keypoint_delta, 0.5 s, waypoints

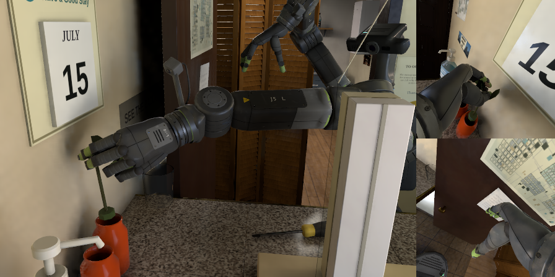R 171 134 1120, 0 100 0, -99 0 13, 96, tips 15 -12 123, 21 106 124, 4 106 125, -13 107 122, -28 104 102. L -191 214 552, -88 46 14, 23 14 96, 3, tips 15 -35 124, 24 -57 126, 6 -49 125, -10 -41 63, -21 -40 57. Camera 1522, 0 31 95, 100 0 0

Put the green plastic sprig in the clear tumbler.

R500500501501500499501500499 L513471541514497540508499552t501497499i499503499m500502499r499499498l500500499
